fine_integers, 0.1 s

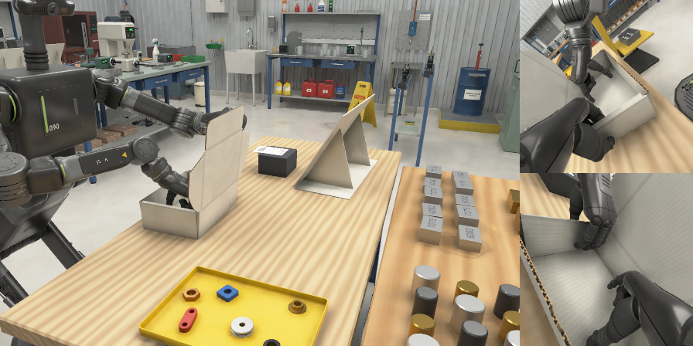R 537 -42 16, 0 0 -100, 88 48 0, 63, tips 16 -7 124, 15 98 125, 6 43 75, -10 40 66, -21 39 60. L 546 113 35, 0 1 -100, -5 100 1, 10, tips 15 -34 123, 18 -59 124, 4 -60 124, -12 -60 120, -28 -59 109. Base. Camera 1115 -910 538, -36 86 -36, 92 38 1
53675,-4240,1573,-15998,-27034,-12,6280,1555,-734,12423,1507,9787,12527,634,4306,7469,-999,3980,6596,-2122,3865,6004,54555,11260,3482,862,-31376,-99,972,1451,-3440,12306,1844,-5863,12421,411,-5961,12359,-1247,-6009,12050,-2788,-5859,10934,0,0,0

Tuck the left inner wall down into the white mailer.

53386,-3876,5747,-15457,-27466,95,5972,1491,-486,12441,1525,9200,12575,637,4304,7458,-1011,3988,6631,-2157,3853,6020,54907,11052,3577,718,-31425,-17,0,1701,-5760,11439,1946,-3983,11643,448,-5186,11977,-1226,-5796,11970,-2771,-5669,10875,5,-9,-2
